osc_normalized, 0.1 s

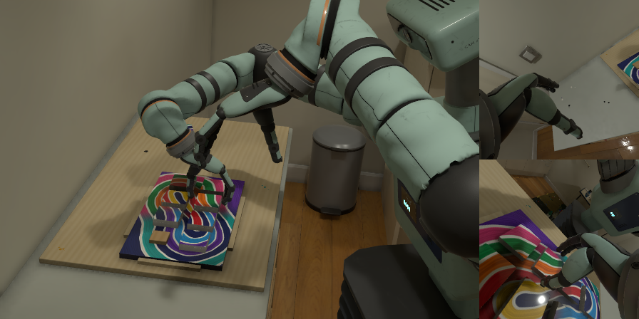R 444 -260 911, 0 0 -100, -96 28 0, 58, tips 13 4 105, 18 75 105, 4 74 105. L 449 119 1196, 0 0 -100, -100 0 0, 81, tips 13 10 103, 18 -89 104, 3 -90 105. Base. Camera 571 834 1565, -15 -88 -46, -99 14 6

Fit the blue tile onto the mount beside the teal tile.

[0.008, -0.042, 0.047, 0.000, -0.003, 0.056, -0.52, 0.000, -0.020, 0.000, 0.002, 0.019, 0.000, 0.000, 0.016, 0.000, 0.000, 0.000, 0.000, 0.000, 0.000, 0.000, -1.00, 0.000, 0.000, 0.000, 0.000, 0.000, 0.000, 0.000, 0.000, 0.000, 0.000, 0.000, 0.000]
